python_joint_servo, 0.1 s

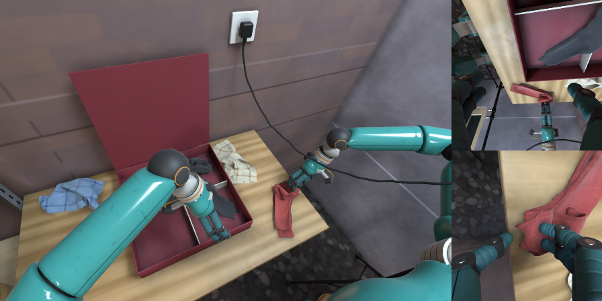R joints 121 87 -95 115 110 -59 -44, 484 -201 762, 0 33 -94, -3 94 33, 35, tips 0 -27 145, 12 24 147, -12 26 147. L joints 127 87 -73 117 125 -78 -131, 440 154 916, -7 -40 -91, 99 -17 -1, 109, tips 0 64 146, 12 -63 147, -12 -63 146. Torso joints 298. Base. Camera 224 278 1447, 56 -34 -75, -43 -90 8
right.servo_j([2.119, 1.512, -1.654, 2.009, 1.917, -1.024, -0.767])
right.gripper.move(0.035)
right.move_thumb(0.000, -0.027, 0.145)
right.move_index(0.012, 0.024, 0.147)
right.move_middle(-0.012, 0.026, 0.147)
left.servo_j([2.209, 1.522, -1.274, 2.035, 2.184, -1.360, -2.287])
left.gripper.move(0.109)
left.move_thumb(0.000, 0.064, 0.146)
left.move_index(0.012, -0.063, 0.147)
left.move_middle(-0.012, -0.063, 0.146)
torso.move(0.298)
base.move(0.000, 0.000, 0.000)

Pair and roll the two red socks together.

right.servo_j([2.146, 1.473, -1.664, 2.014, 1.857, -1.074, -0.690])
right.gripper.move(0.027)
right.move_thumb(0.000, -0.023, 0.145)
right.move_index(0.012, 0.022, 0.147)
right.move_middle(-0.012, 0.022, 0.147)
left.gripper.move(0.110)
left.move_middle(-0.012, -0.063, 0.147)
